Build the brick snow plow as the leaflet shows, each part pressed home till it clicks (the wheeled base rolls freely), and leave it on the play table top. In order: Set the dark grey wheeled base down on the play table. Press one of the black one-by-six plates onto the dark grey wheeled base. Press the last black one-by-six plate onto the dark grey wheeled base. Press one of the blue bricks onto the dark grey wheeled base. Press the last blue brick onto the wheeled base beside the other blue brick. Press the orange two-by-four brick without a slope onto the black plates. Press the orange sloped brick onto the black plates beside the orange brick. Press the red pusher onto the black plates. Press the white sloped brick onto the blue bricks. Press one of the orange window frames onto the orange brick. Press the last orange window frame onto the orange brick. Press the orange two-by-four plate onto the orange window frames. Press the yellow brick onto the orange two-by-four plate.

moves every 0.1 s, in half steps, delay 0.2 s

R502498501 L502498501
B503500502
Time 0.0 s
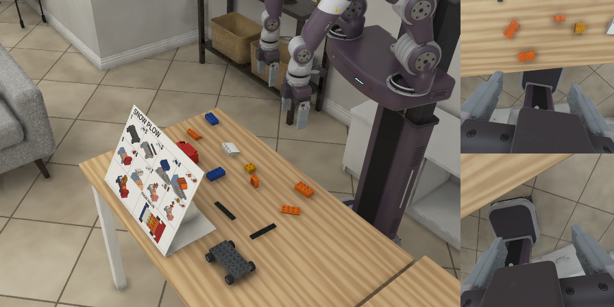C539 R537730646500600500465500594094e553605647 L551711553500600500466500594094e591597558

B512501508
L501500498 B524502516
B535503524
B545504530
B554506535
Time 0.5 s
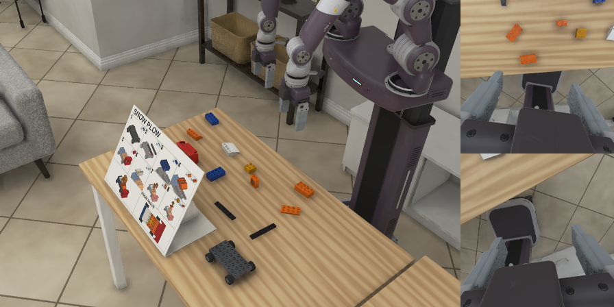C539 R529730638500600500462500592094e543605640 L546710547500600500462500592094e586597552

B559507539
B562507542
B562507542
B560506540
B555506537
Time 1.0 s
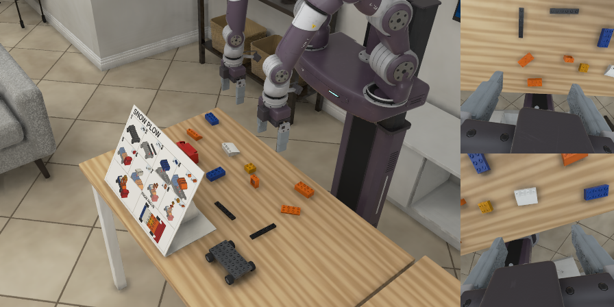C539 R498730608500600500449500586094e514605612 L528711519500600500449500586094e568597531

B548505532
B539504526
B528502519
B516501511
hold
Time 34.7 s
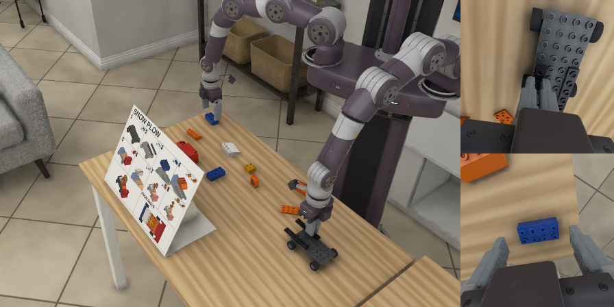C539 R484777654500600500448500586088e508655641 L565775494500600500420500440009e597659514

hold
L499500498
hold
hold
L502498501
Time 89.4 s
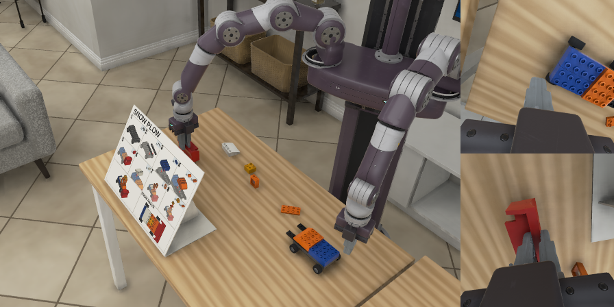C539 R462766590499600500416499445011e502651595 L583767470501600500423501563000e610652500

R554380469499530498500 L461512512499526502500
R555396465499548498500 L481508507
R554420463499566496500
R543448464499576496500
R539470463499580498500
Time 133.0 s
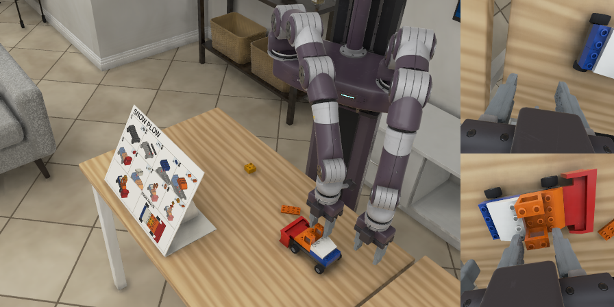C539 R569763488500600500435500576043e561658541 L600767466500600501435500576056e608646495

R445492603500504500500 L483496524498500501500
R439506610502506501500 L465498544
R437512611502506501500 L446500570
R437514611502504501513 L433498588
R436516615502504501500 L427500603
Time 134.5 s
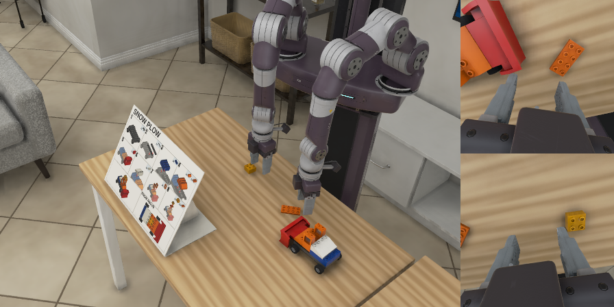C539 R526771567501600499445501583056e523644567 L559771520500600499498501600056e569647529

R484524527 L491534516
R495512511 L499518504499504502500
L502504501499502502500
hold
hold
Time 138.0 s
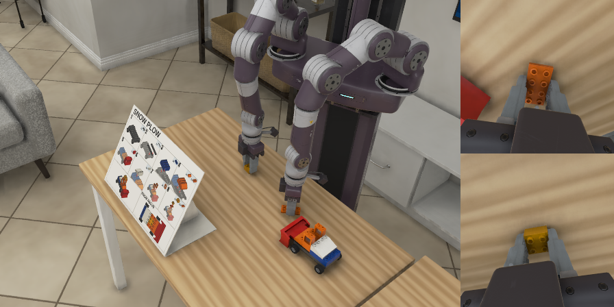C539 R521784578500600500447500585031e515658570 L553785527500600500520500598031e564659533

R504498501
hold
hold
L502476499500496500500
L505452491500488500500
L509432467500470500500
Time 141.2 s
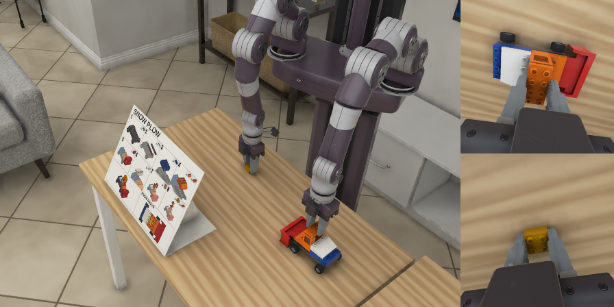C539 R521784578500600500447500585031e516658570 L565761484500600500436500576031e584641508

L501504502
L503508505
L503512505
L505516505
hold
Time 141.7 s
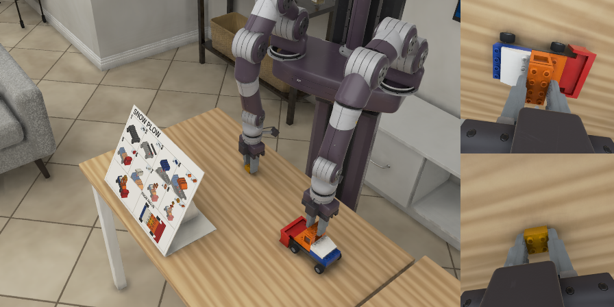C539 R521784578500600500447500585031e516658570 L565761484500600500436500576031e584641508

hold
L503506503
L501500502
hold
hold
hold
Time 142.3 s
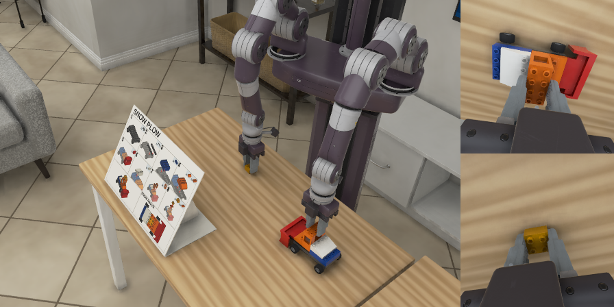C539 R521784578500600500447500585031e516658570 L565762484500600500436500576031e584641508

L502498501500500500515
L502498501500500500512
hold
hold
R503490495 L506488500
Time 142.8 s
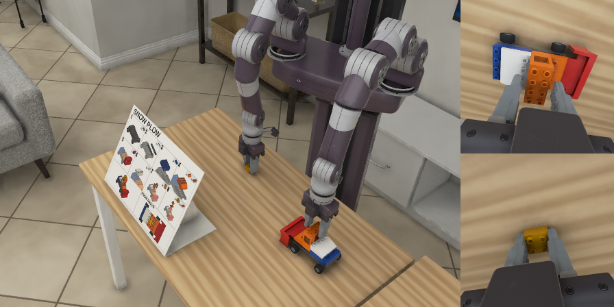C539 R521784578500600500447500585031e516658570 L565762484500600500436500576043e584641508

R510476486 L511472497
R520462464 L536470483
R534458437500498500500 L573484466
R545458411500496500500 L603504449
R553462396500494500500 L616518440
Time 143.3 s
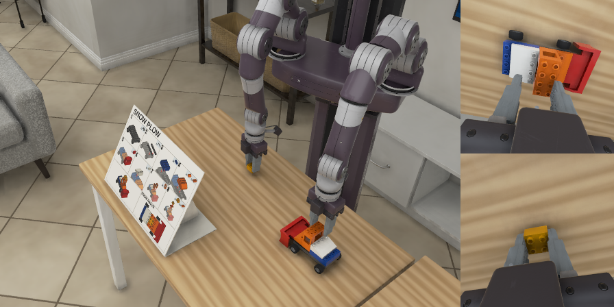C539 R525778570500600500446500584031e523651565 L572757481500600500436500576043e589637506

R554464390 L608526444500500500523
R552464390501494498500 L594528451
R542468404 L567524466
R527478429500496500500 L536518483
R520484449 L514512495
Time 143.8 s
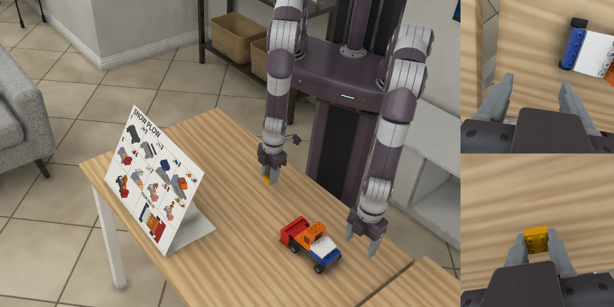C539 R538768543500600501443499582031e539642553 L597763467499600501436499577066e607643496

R519486462498498499500 L506508500
R517488461498496499500 L509508498
R519488462 L509508496
R518488463 L505506497
R514490471
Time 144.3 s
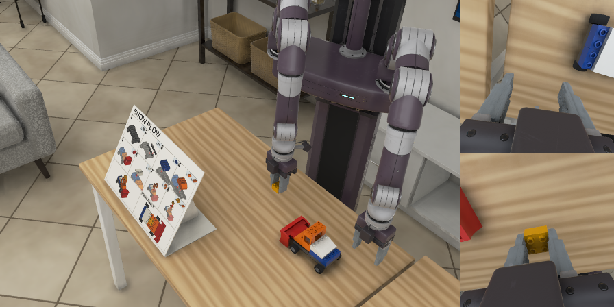C539 R543765531499600500441500580031e545641551 L600766465499600500436500576066e609646494

R514490473500498500500 L499498504
R514490471
R514490471500498500500
R514490471499498498500
R515490467
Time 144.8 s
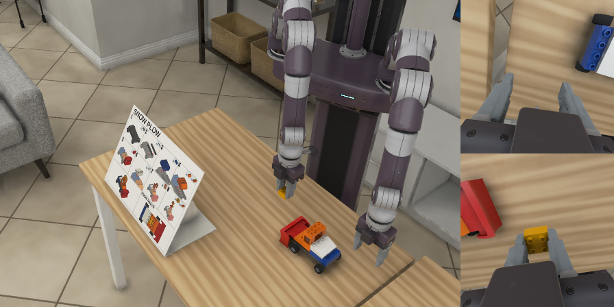C539 R547763523499600501440499580031e548641549 L600767465500600500436500577066e609646494

R526484443500496500500
R540476411500496500500
R549470393500494500500
R551470394
R546474405498496499500
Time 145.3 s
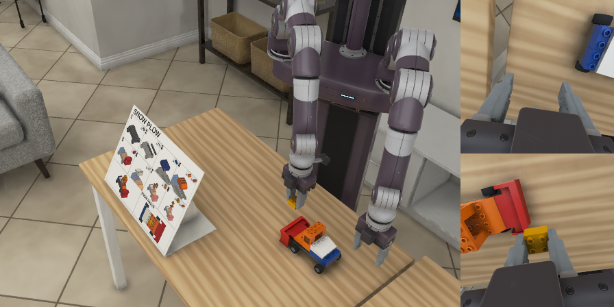C539 R555758504500600501437499578031e553644545 L600767465500600500436500576066e609646494

R541484418
R530498442
R518510463
R507510481
hold
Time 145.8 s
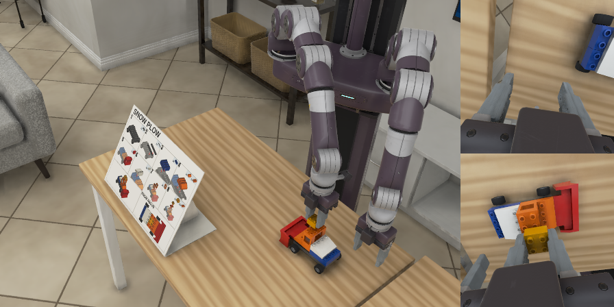C539 R564755486500600501436499577031e558654540 L600767465500600500436500576066e609646494

hold
hold
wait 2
R498498506 L499496504
hold
hold
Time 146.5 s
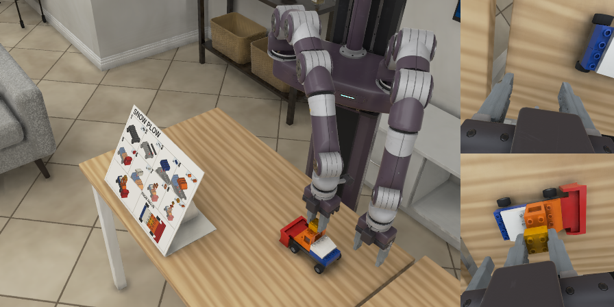C539 R565757484500600500436500577031e558657539 L600767465499600500436500576066e609646494

hold
hold
R497500503
R497502503498498499500
R497504503
R499504502
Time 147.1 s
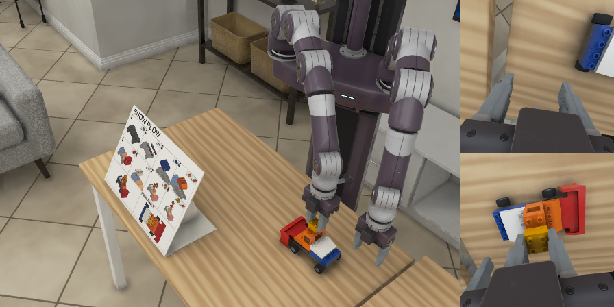C539 R564757484500600500435500576031e558657539 L600767465500600500436500576066e609646494

R499502502
hold
R497502503
R496502501
hold
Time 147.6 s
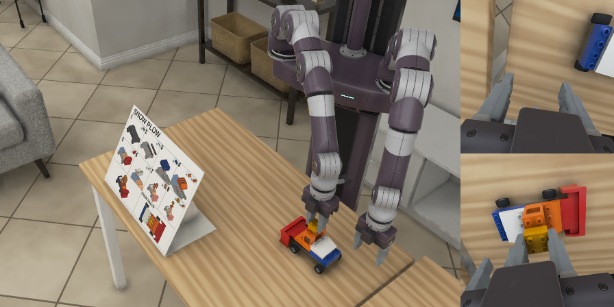C539 R564757484500600500435500576031e558658539 L600767465499600500436500576066e609646494

hold
hold
R498498501
R498494501
R499494502
R501496502 L499498504
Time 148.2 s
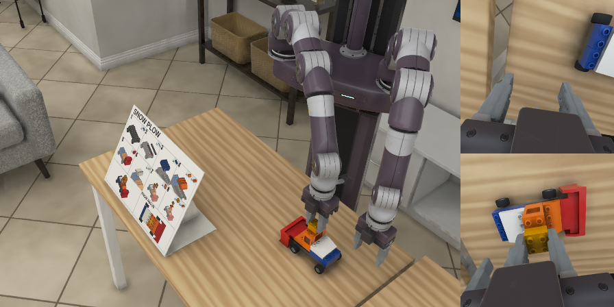C539 R564757484500600500435500576031e558658539 L600767465500600500436500576066e609646494

R501500504
R501502504
hold
R501500502
R501500504
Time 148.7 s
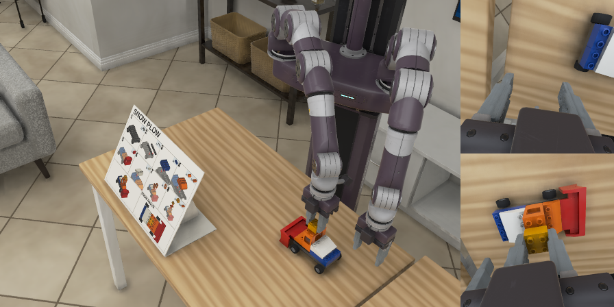C539 R564757484500600500435500576031e558658539 L600767466500600500436500576066e608646494

hold
R501502504
R501502504
hold
hold
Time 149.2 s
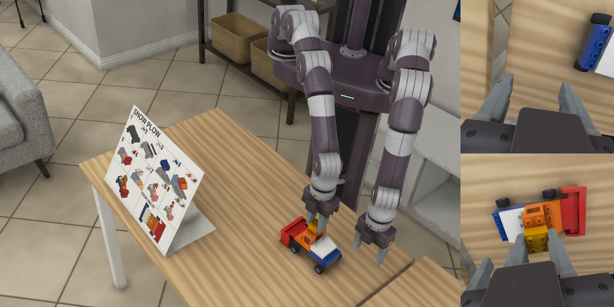C539 R565757484500600499435501576031e558658539 L600767466500600500436500576066e608646494

R498504506502500501500
R498508508
R498512508
R499516510502500501500
R497518510
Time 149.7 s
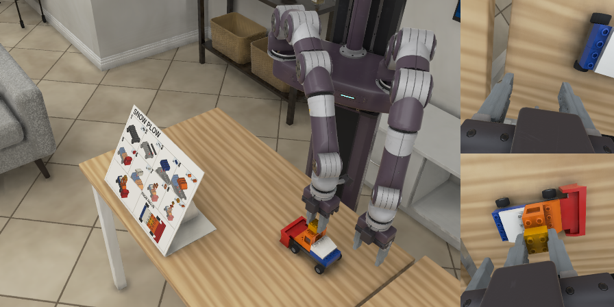C539 R565757484500600499435501576031e558658539 L600767466499600500436500576066e608646494

hold
R498512506
R499506502
R499504502500500500500
hold
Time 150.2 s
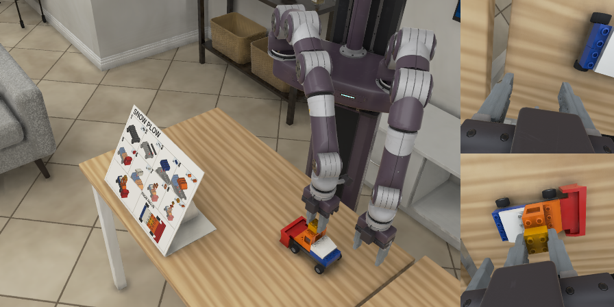C539 R565758484500600500435500576031e558659539 L600767466499600500436500576066e608646494

hold
R499500504
R499494502
R500494500
R500494500500502500500
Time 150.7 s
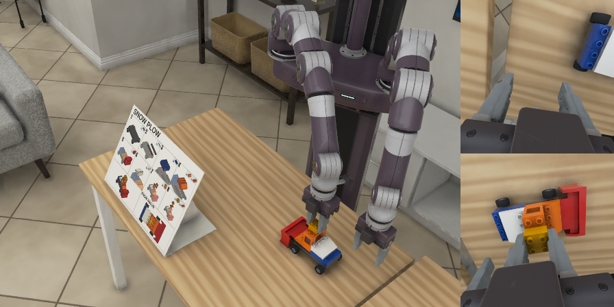C539 R565758484500600500435500576031e558658539 L600767466500600500436500576066e608646494

R501500502
hold
R501502504
hold
R501500504
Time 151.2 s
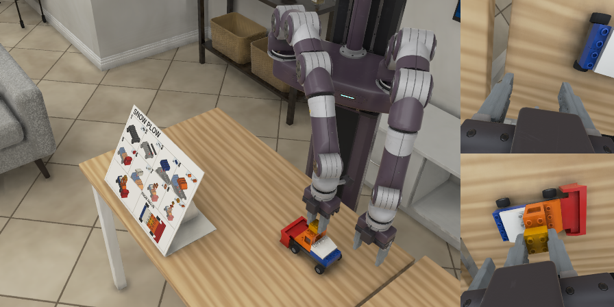C539 R565757484500600500436500577031e558658539 L600767466500600500436500576066e608646494

R500500506
hold
hold
hold
R501506504
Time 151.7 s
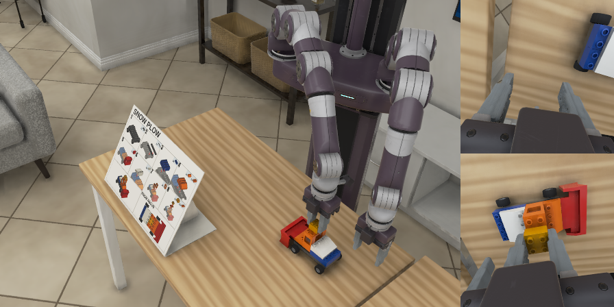C539 R565757484500600500436500577031e558658539 L600767466500600500436500576066e608646494

R500510506
R498514508502500501500
R497520510
R500522508
hold
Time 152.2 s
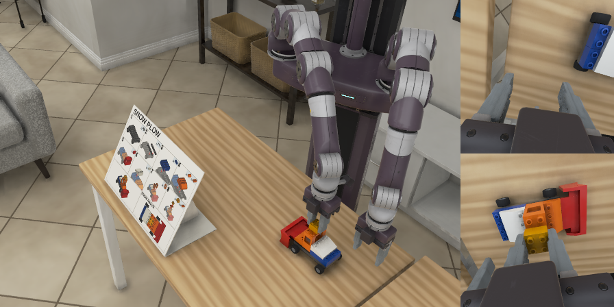C539 R565758484500600500436500577031e559659539 L600767466499600500436500576066e608646494

R498514508
R498508506500500500500
R499506504
hold
hold
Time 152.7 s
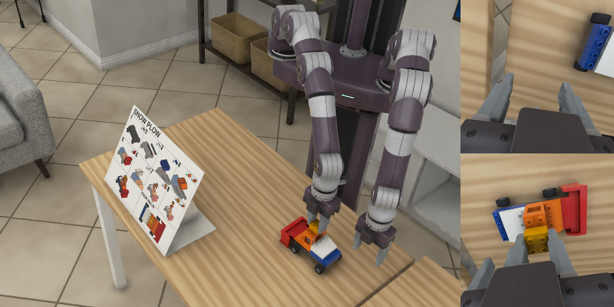C539 R565758484500600500436500577031e559659539 L600767466499600500436500576066e608646494

hold
hold
R499502504
R499496502
hold
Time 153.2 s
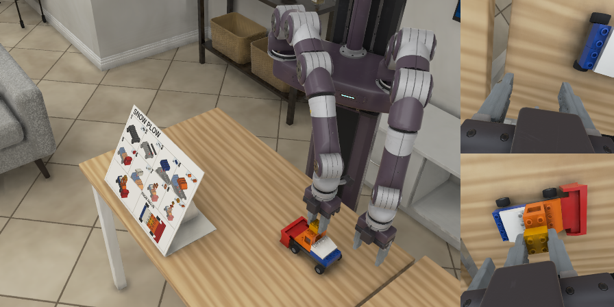C539 R565758484500600500436500577031e559659539 L600767466499600500436500576066e608646494

R499498502
R499500504
R499502504
hold
R497502503
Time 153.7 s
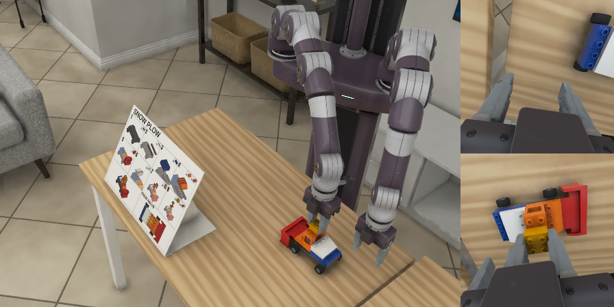C539 R565758484500600500436500577031e559658539 L600767466500600500436500576066e608646494

hold
R497504503
hold
hold
R498498501
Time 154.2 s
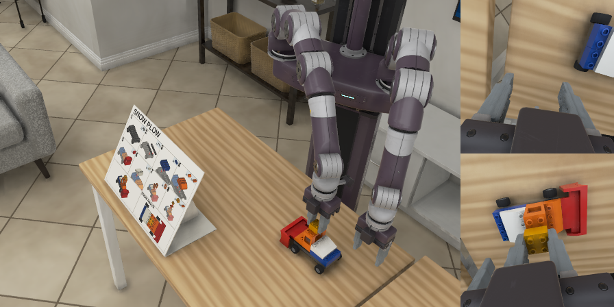C539 R565758484500600500436500577031e558659539 L600767466499600500436500576066e608646494

R498494501
R498494501500498500500
R499496504
R498500506
R499504504
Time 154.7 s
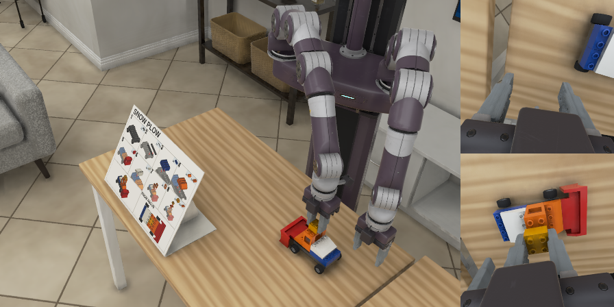C539 R565757484500600500435500576031e558658539 L600767465500600500436500576066e608646494

hold
hold
R498500501
hold
hold
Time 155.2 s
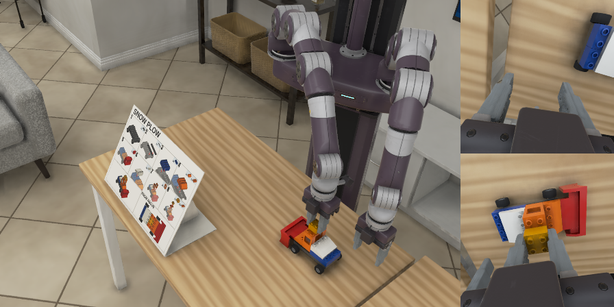C539 R565758484500600500435500576031e558659539 L600767466499600500436500576066e608646494

hold
R497504503
R498508506
R498514506500500500500
R497518505
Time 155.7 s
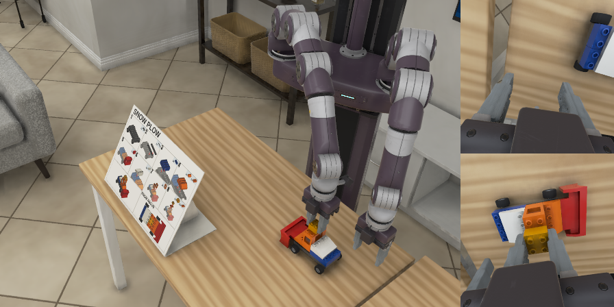C539 R565758484500600500435500576031e558659539 L600767466499600500436500576066e608646494

R497516505
R496514507
R497508503
R498502501
R498500499
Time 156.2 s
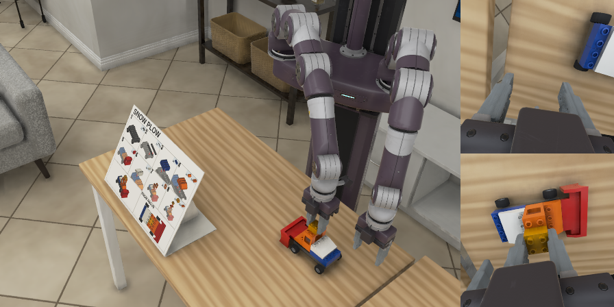C539 R565759484500600500435500576031e558660539 L600767466499600500436500576066e608646494

hold
R497502503498500501500
hold
hold
hold
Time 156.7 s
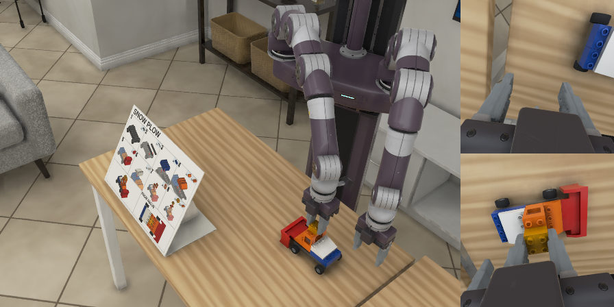C539 R565759484500600500435500576031e558659539 L600767466499600500436500576066e608646494

R499498502500500500500
hold
hold
hold
R499498504500500500514
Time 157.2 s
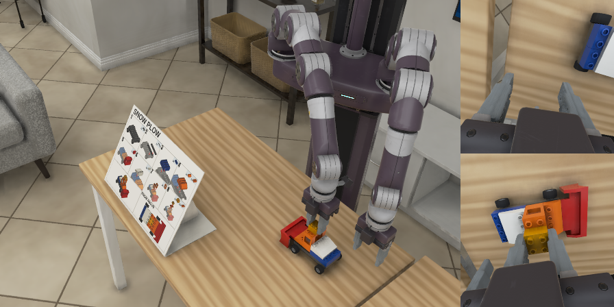C539 R565759484500600500435500576031e558659539 L600767465500600500436500576066e608646494

R499498502500500500512
hold
hold
R499498504
R499484504
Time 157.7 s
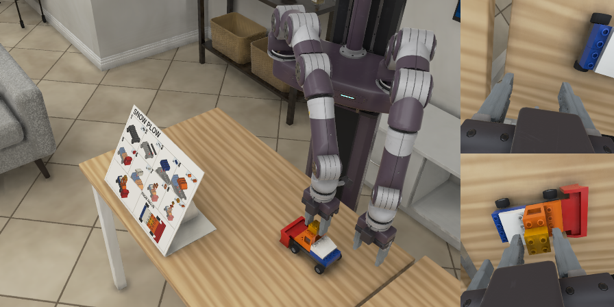C539 R565759484500600500435500576043e558660539 L600767466500600500436500576066e608646494

R497466503
R496446524
R494432554499500502500
R491432570
R490442574500500500527
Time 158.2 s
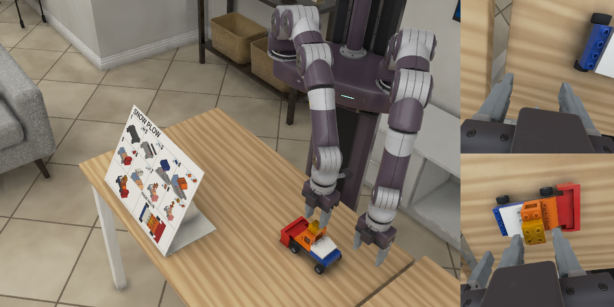C539 R564749488500600499435500576043e558646542 L600767465500600500436500576066e608646494

R492464562
R494486544
R497500526
hold
hold
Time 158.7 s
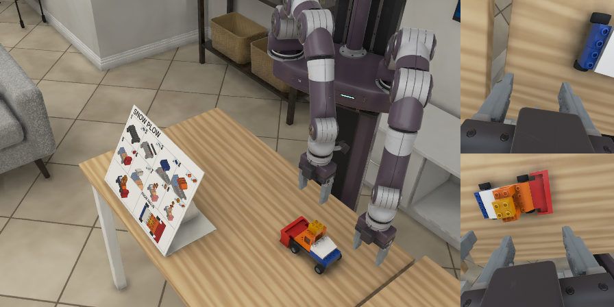C539 R562741501500600499435501576070e557632548 L600767466500600500436500576066e608646494

hold
R497490518 L507480498
R493482533 L516462494
R491476549 L526450488
R491474556502500501500 L532450490501500498500
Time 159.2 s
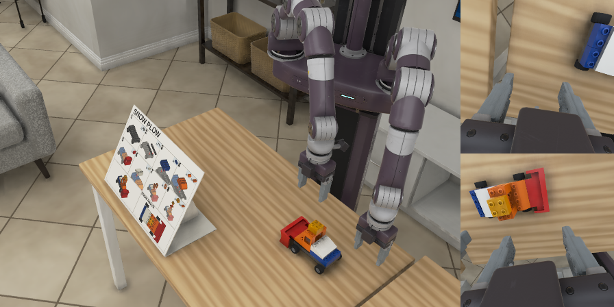C539 R562740504500600499435501576070e557629550 L602763464499600500436500576066e610643495

R491478547 L528456489
R493484533 L520466493
R495492517 L509480496
R498496508
L499498502
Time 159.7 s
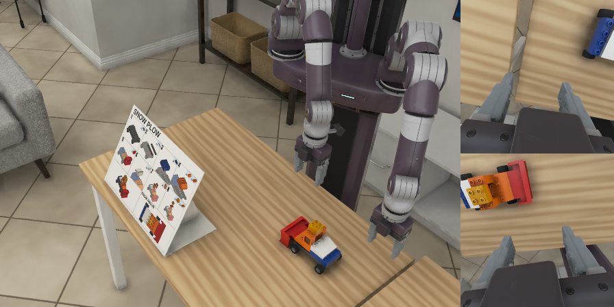C539 R560736514500600500435500576070e556622555 L608754462500600500436500576066e614636495

hold
hold
hold
hold
L499498502
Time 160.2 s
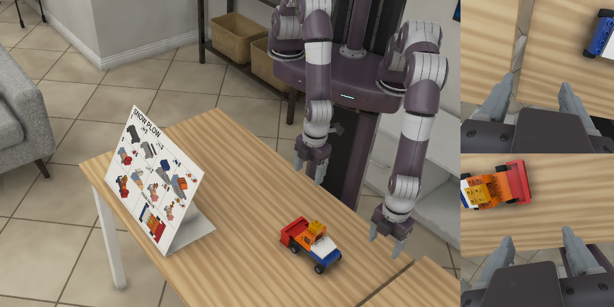C539 R560735514500600500435500576070e556622555 L608754462500600500436500576066e614635495

hold
hold
hold
hold
hold
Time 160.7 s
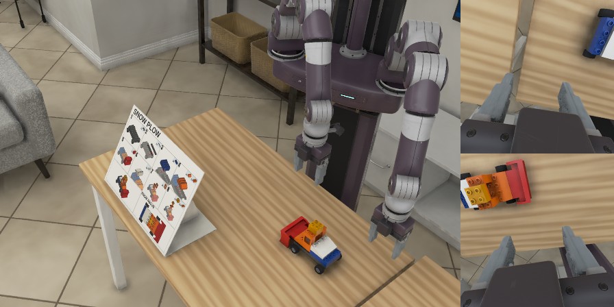C539 R560735514500600500435500576070e556622555 L608754462500600500436500576066e614636495

done
